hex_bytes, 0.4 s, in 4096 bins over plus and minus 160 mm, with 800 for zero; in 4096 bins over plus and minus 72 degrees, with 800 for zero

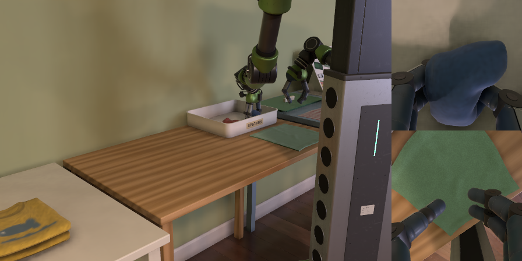R 430 427 1734, 0 100 0, 100 0 8, 27, tips 0 -22 146, 12 21 146, -12 21 146. L 273 564 1902, 0 100 0, 75 0 67, 1, tips 0 6 142, 12 -11 146, -12 -11 146. Base. Camera 589, 0 31 95, 100 1 0

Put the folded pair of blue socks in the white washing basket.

800800800800800800C8E800800800800800800800800800800800800800800800A4B800A818AE8005E487C8005CD88A800800800
